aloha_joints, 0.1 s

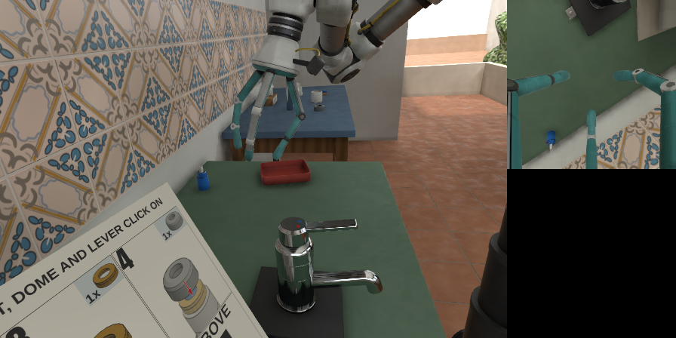R joints 38 38 -49 130 43 -105 57, 521 -137 223, 32 6 -94, 94 12 33, 75, tips 0 -44 200, 38 22 199, -38 22 199. Torso joints 493. Base. Camera 596 433 426, -11 -92 -39, -98 15 -8
[0.658, 0.667, -0.853, 2.274, 0.742, -1.827, 0.993, 0.43, 0.000, -0.044, 0.200, 0.038, 0.022, 0.199, -0.038, 0.022, 0.199, 0.493, 0.000, 0.000, 0.000]

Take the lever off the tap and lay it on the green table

[0.856, 0.582, -1.158, 2.254, 0.713, -1.870, 0.933, 0.44, 0.000, -0.045, 0.200, 0.038, 0.023, 0.199, -0.038, 0.022, 0.199, 0.493, 0.000, 0.000, 0.000]
